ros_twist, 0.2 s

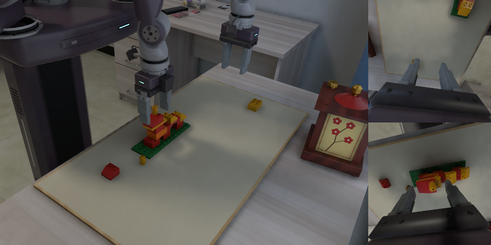R 325 -5 112, 0 2 -100, -1 100 2, 72. L 406 259 174, 0 0 -100, -100 -1 0, 49. Base. Camera 791 -567 583, -46 69 -57, 81 58 5

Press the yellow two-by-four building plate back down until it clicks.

right_twist: {linear: {x: -0.004, y: -0.002, z: -0.026}, angular: {x: 0.00, y: 0.00, z: 0.00}}
right_gripper: {position: 0.072}
left_twist: {linear: {x: 0.000, y: 0.000, z: 0.000}, angular: {x: 0.00, y: 0.00, z: 0.00}}
left_gripper: {position: 0.049}
cmd_vel: {linear: {x: 0.000, y: 0.000}, angular: {z: 0.00}}
